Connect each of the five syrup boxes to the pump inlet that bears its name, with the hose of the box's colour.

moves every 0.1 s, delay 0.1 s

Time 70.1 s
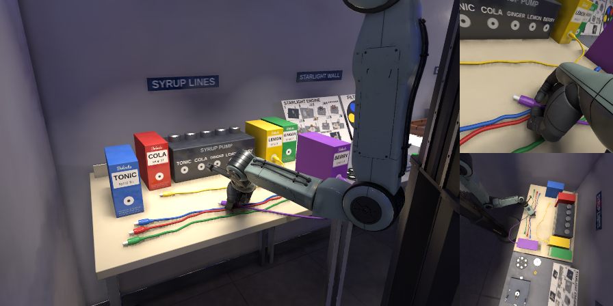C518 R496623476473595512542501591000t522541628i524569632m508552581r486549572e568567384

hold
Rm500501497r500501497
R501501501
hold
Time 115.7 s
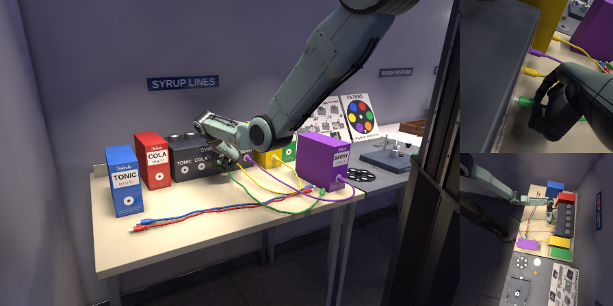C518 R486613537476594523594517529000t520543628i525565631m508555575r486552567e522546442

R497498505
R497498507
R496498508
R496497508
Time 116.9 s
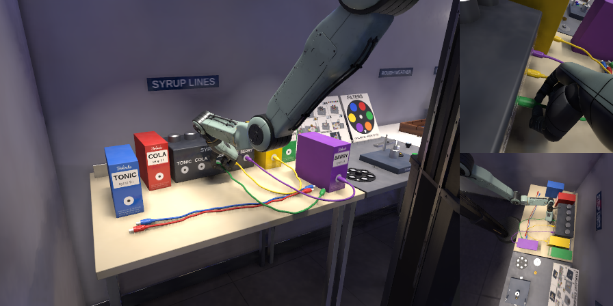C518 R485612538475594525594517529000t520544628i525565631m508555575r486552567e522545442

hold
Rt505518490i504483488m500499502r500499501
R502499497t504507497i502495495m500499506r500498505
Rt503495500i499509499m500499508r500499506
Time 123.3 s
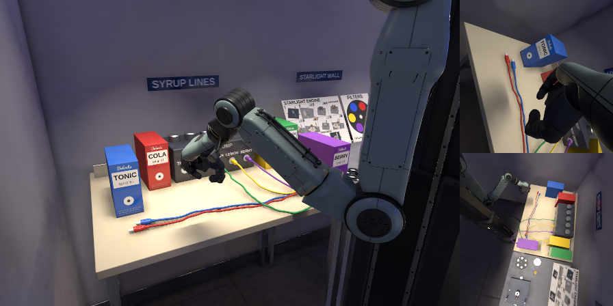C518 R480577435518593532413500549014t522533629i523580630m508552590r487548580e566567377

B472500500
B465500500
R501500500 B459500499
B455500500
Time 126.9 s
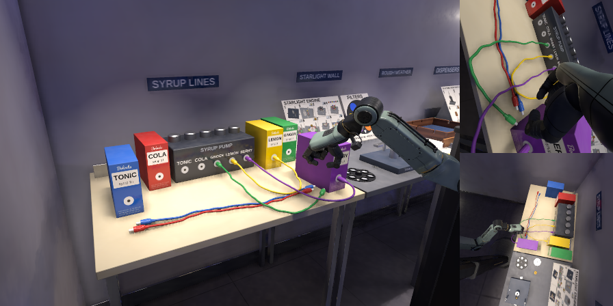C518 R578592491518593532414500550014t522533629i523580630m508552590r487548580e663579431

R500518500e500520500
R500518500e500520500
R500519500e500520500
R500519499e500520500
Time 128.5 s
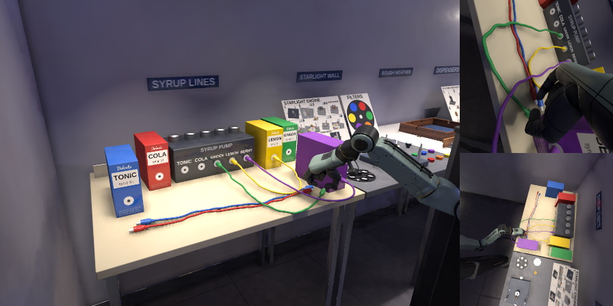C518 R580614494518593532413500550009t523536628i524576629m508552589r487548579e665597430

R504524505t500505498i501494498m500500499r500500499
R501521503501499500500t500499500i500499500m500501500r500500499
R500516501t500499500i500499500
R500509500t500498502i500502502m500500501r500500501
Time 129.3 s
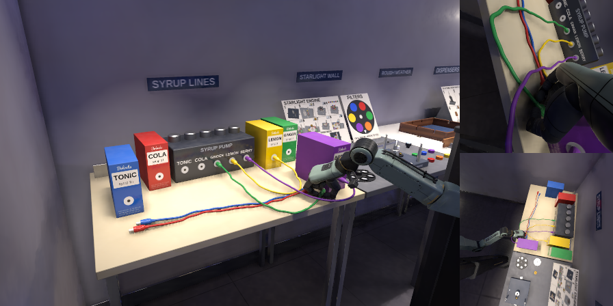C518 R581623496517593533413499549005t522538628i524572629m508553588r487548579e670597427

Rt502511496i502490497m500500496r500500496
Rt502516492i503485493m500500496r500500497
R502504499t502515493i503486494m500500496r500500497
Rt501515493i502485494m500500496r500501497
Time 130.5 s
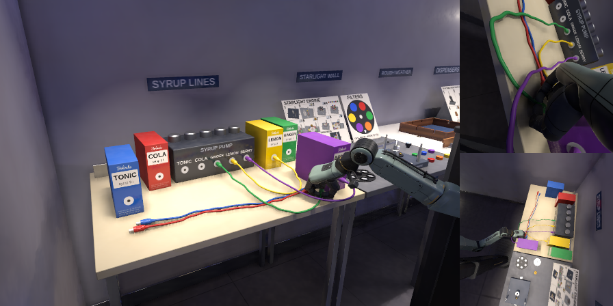C518 R581623496517593533412499548000t521545627i525566628m508554576r487551568e671597427

R498496502500501499500
R495487503500503499500
R490472504500505500500r500500499
R486462506500506500500t503513494i502488494m500501499
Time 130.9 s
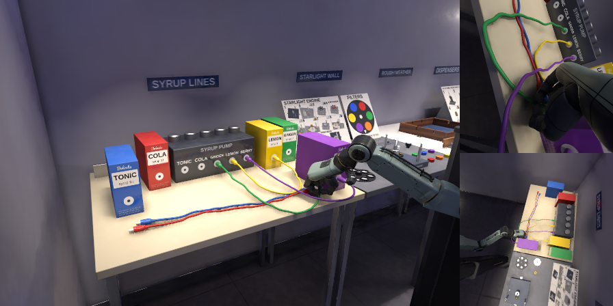C518 R580619497519593532414500551000t521545628i525566629m508554576r487552568e668597428

R483458511500506499500t503512494i502489494
R481457516499505499500t504515493i503487493
R481457520499504500500t504517491i503485492
R483458522500504500500t504516492i503486492
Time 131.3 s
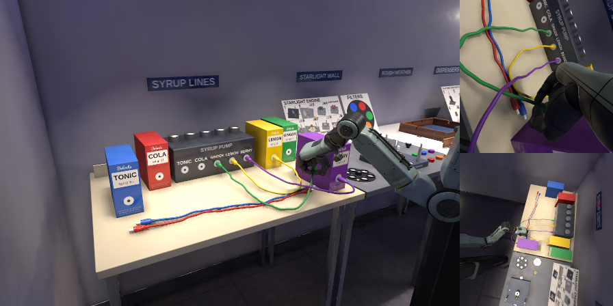C518 R572601502521593530418500558000t520545628i525566629m508555575r487552567e651597437

R485460523500504500500t503512495i502489495m500500499r500500499
R486462525501503500500t503509496i501492496
R487466530502500501500
R488471534503497503500t503510495m500499501r500500501
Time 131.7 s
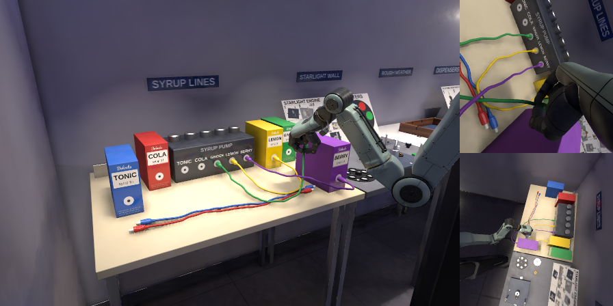C518 R566583513522593530421499562000t520544629i525566630m508555574r487552566e632592449

R491476539503495505500t503512494i502490494
R493481541503494505500t504514493i503488493
R494483541504493505500t504516492i503486492
R495485541504493506500t504518490i501484490
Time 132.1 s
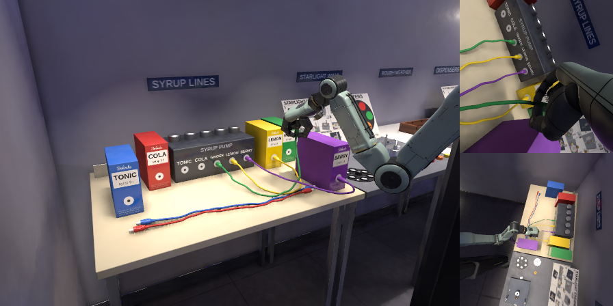C518 R561573531514592535417492555000t521545628i529566630m508554575r487552567e624586461

R500489541504490509500t504519489i499483489
R506493541504487511500t505520489i502482489
R511497540504485512500
R514501538504484513500
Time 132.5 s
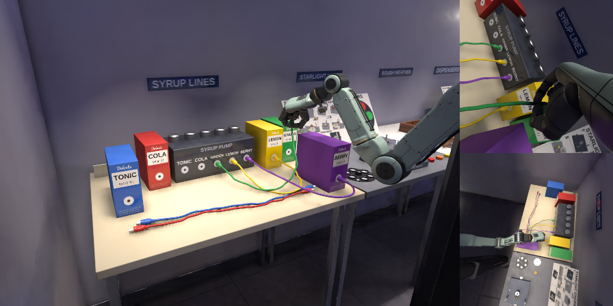C518 R561569550496591541411478540000t520546628i526566631m508554575r487552567e628584471

R515506534503484514500i503481488
R515511531502484514500
R515519525500484513500
R513527519499484513500
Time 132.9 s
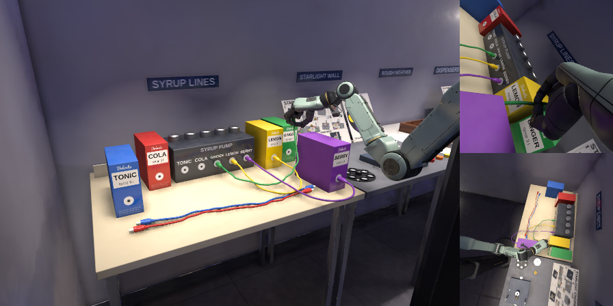C518 R566572565469586540410460516000t520546628i525566631m508554575r487552567e639584478

R511531513498484512500
R511531508497485510500
R509529506498486507500
R507528505498486504500
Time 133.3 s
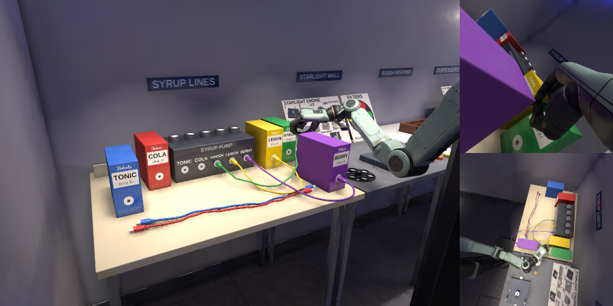C518 R570586570445580525417445494000t520546628i525566631m508554575r487552567e648583483

R505528503498487502500
R504527502498488501500
R503526500498489500500t505517490i503483489
R503525500499491499500t505516491i503484490
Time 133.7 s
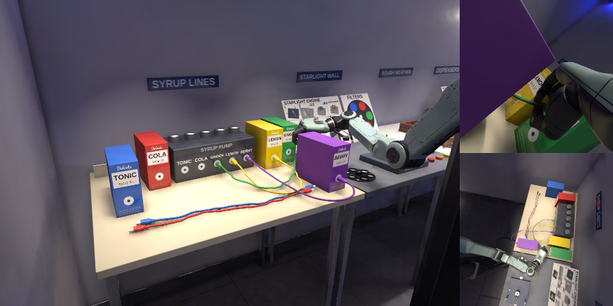C518 R572597570440579513421442482000t520546628i525566631m508554575r487552567e648579489

R503523500499493499500t504514492i502486491
R502522499499495500500t505516491i503484490
R502520499500496499500t504517491i502483489
R502517498500497499500t503513494i500487493
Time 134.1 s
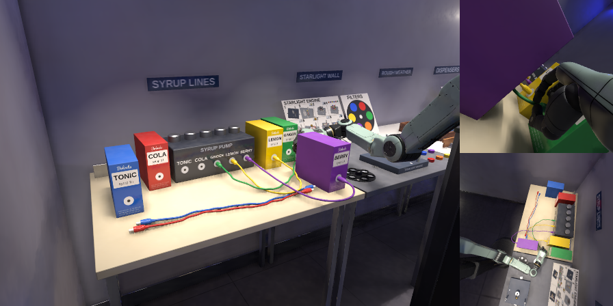C518 R573608570439579506423442475000t521546628i526566631m508554575r487552567e648575495

R501510499t503514493i502486492
R501504499t504516491i503484490
Rt504518490i502482488
Rt504520488i502480486
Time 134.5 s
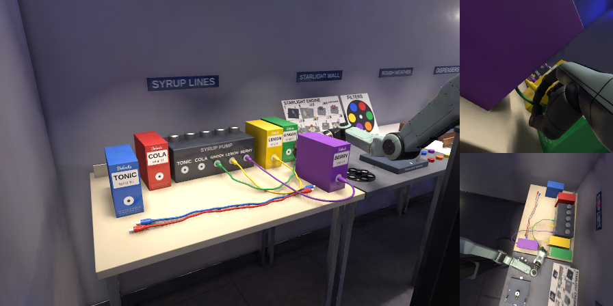C518 R573612569439579505423442473000t521546629i526566632m508554575r487552567e648574496

hold
hold
hold
R500499500e500505500
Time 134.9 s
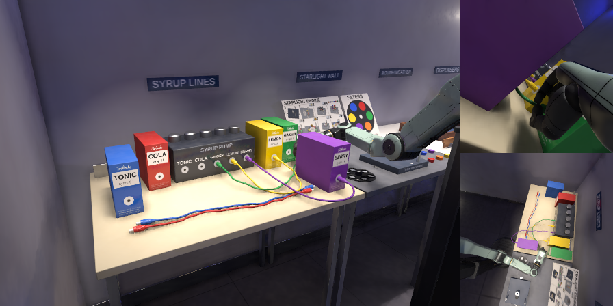C518 R573612569439579505423442473000t520546629i525566632m508554575r487552567e648574496

Re500511499
Re500515499
Re500517500
Re500518500
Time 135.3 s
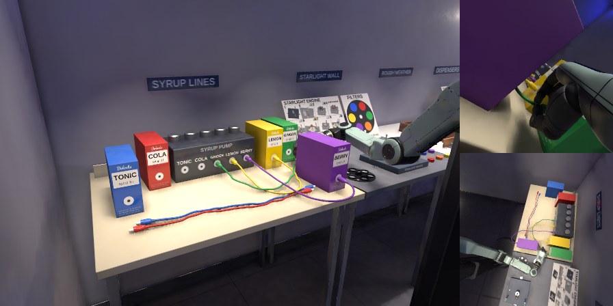C518 R573611569439579505423443473000t520546629i525566632m508554575r487552567e648578496

Re500517500
R500500500e500516501
Re500514501
Re500510501
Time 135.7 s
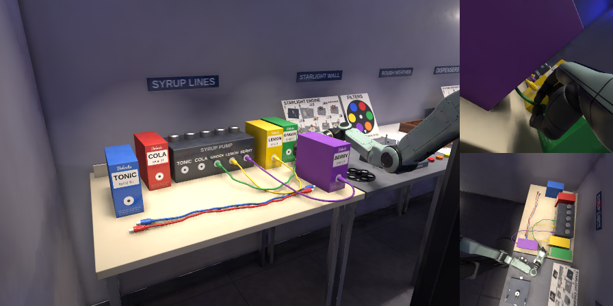C518 R573612569439579505423443473000t520546629i525566632m508554575r487552567e648586496

hold
hold
hold
hold
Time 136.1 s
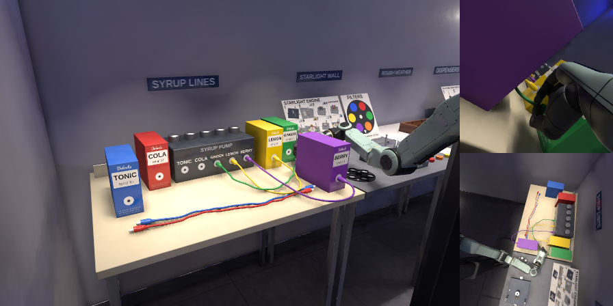C518 R573611570439579505423442473000t520546629i525566632m508554575r487552567e648589496

R498505500496496500500
R495508502492492500500
R494507505491492500500t505519489i504481487
R496504506492493499500i504480487
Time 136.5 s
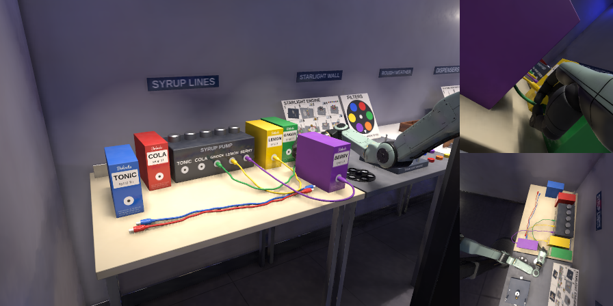C518 R572614570439579494425440472000t520546629i525566632m508554575r487552567e646584501

R498501504495495499500t505521488i504479486
hold
hold
R500500500
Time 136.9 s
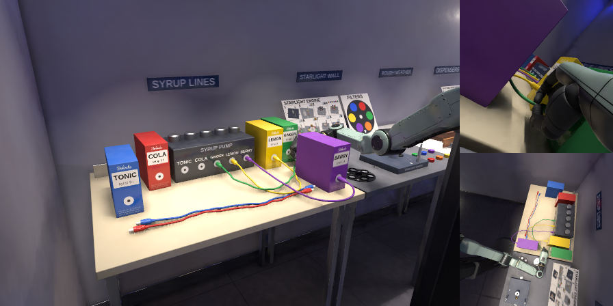C518 R571614571440579485426438472000t520546629i525566632m508554575r487552567e644574510

hold
R499501502500499500500
R498501504501499501500
R498499505501499501500
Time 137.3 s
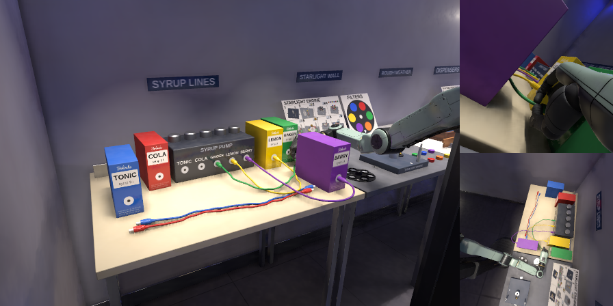C518 R570615571440579485427438471000t520546629i525566632m508554575r487552567e644573510

R498499504501499500500
R498499504
R499500504
R500500503
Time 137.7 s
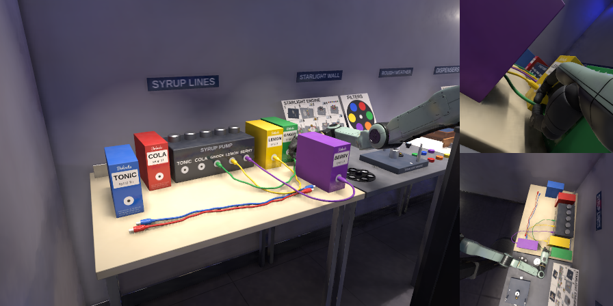C518 R569615573440578485427438470000t521546629i525566632m508554575r487552567e643569513

hold
hold
R501497503503503500500
R502495502505506501500
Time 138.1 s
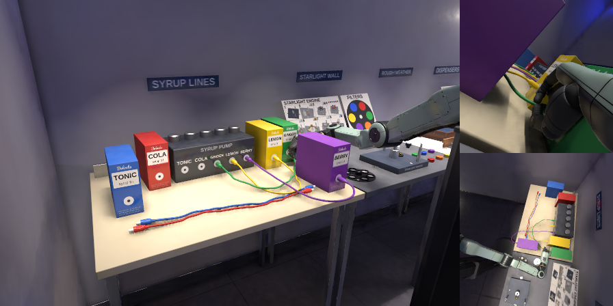C518 R569615573440579486427439470000t521546629i526566632m508554575r487552567e642568514

R503493502506507502500
R504491502507508502500
R505490502509509502500
R504492502507507502500
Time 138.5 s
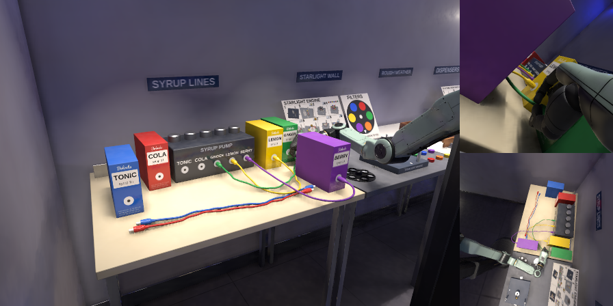C518 R570613574438578501424440472000t521546629i526566632m508554575r487552567e645581504

hold
R502496503
hold
hold
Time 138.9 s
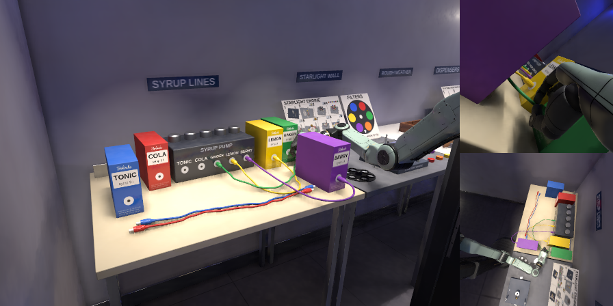C518 R571612574437578506424441473000t521546630i526566632m508554575r487552567e647585499

R503494503505501502500
R504493505508503503500
R503493507506503503500
R501495507503501502500
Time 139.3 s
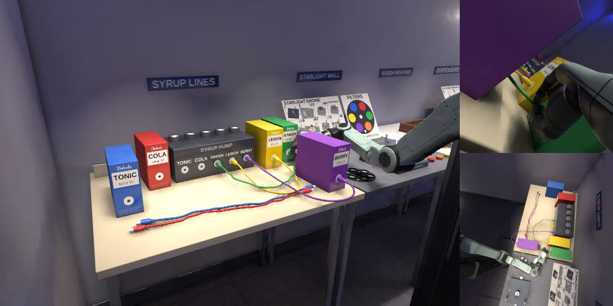C518 R571611575436576512425441471000t521546630i526566632m508554575r487552567e647587498

R499495508
R498495509
R497496510
R497496510
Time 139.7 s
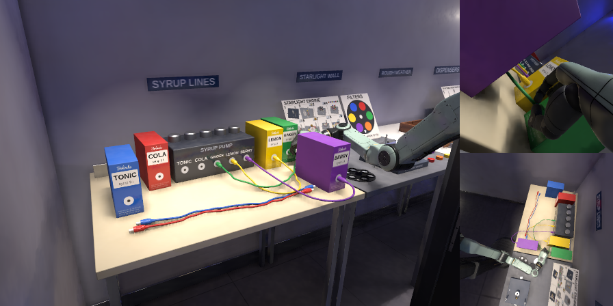C518 R570611577435575512425441471000t522545630i526567632m508554575r487552567e647585500

R499495510
hold
R501496504
R502496500
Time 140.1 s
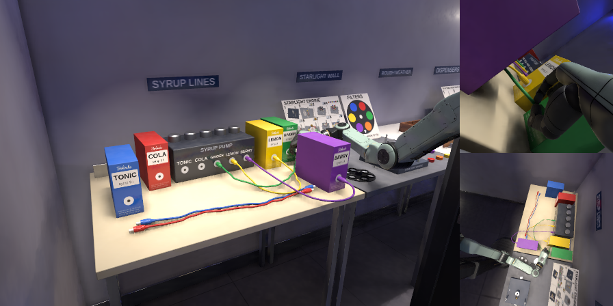C518 R570610577435575513425441471000t523545630i526567632m508554575r487552567e647585500

R503496498
R504496497
hold
hold
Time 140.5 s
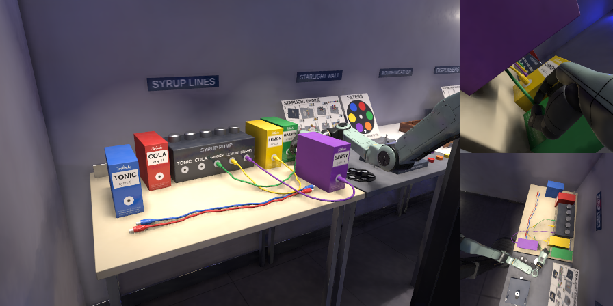C518 R571610577435575513425441471000t521545630i525567633m508554575r487552567e647586499

hold
Rt504520487i504480486m500500501r500499501
Rt502509493i501491492m500499506r500498505
Rt501495498i499506497m500499510r500497508
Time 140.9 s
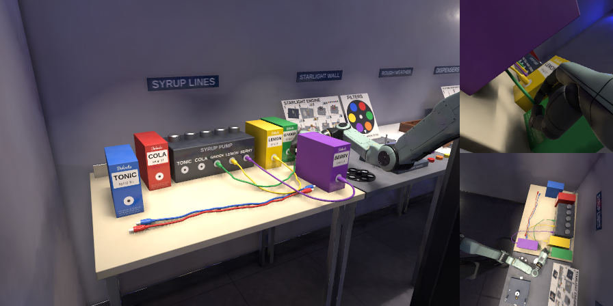C518 R571610577435575513425441471000t521545630i524567633m508554576r487551568e647586499

Rt502488500i499512498m500499510r500499507
Rt502486502i499513499r500499507
Rt500491501i499508501r500499505
Rt500498499m500500503
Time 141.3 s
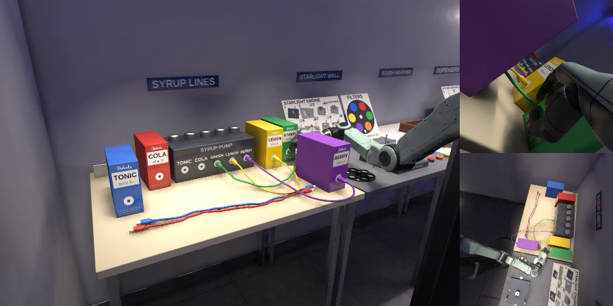C518 R571609577435575514425440471014t523533630i523579630m508552587r487549577e647586499

Ri500499500
hold
hold
R503496499
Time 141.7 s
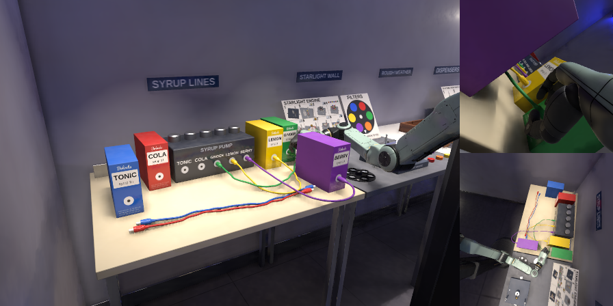C518 R571609577435575514425440471014t522533629i523579631m508552589r487548579e647586499

R507490499
R511484499
R513482499
R510485500
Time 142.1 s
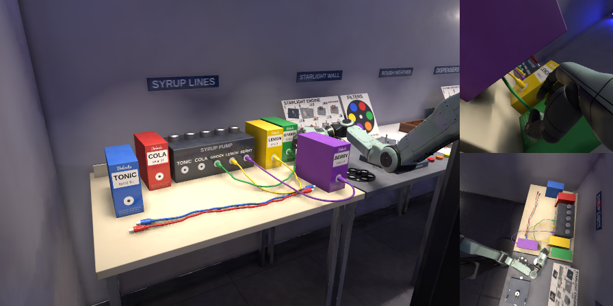C518 R575604576435575514425440471014t522533629i523579631m508552589r487548579e649587498

R505492500
hold
hold
hold
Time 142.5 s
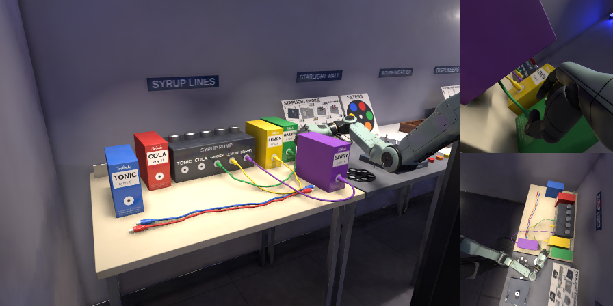C518 R577602576435575514425440471014t522533629i523579631m508552589r487548579e650587498

R500497500
R500493500e500495500
R500487500e500488500
R500482500e500482500
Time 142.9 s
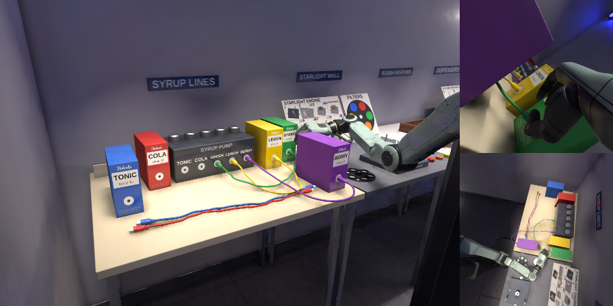C518 R577599576435575514425440471014t522533629i523579631m508552589r487548579e650586498

R500477499e500480500
R500475499e500479500
R500477500e500479500
R500479500e500480500
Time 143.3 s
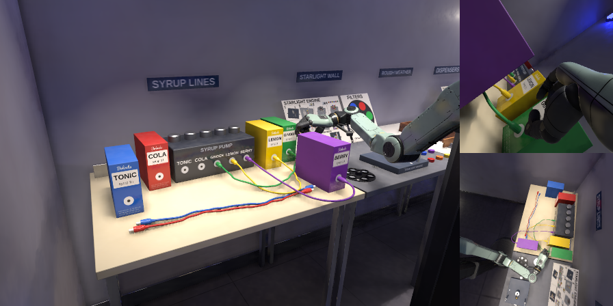C518 R577589576435575514425440471014t522533629i523579631m508552589r487548579e650577499

R500480500e500480500
R500480500e500480500
R500481500e500480500
R500481500e500480500
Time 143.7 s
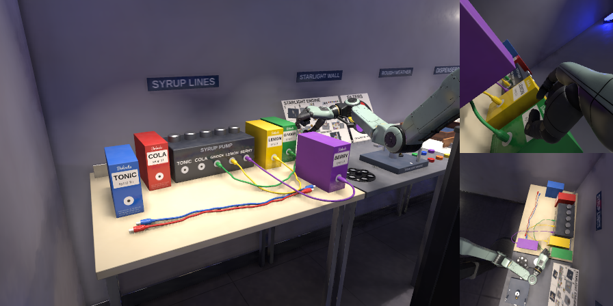C518 R577580576435575514425440471014t522533629i523579631m508552589r487548579e650568499

R500480500e500480500
R500481499e500481499
R500481499e500481499
R500480500e500480500
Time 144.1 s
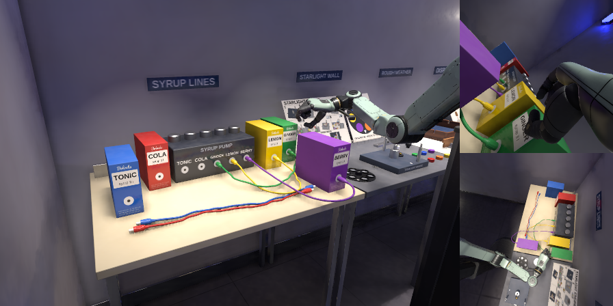C518 R577571576435575514425440471014t523533629i523579631m508552589r487548579e650559499

R500479500e500480500
R500481500e500480500
R500481500e500480500
R500480500e500480500
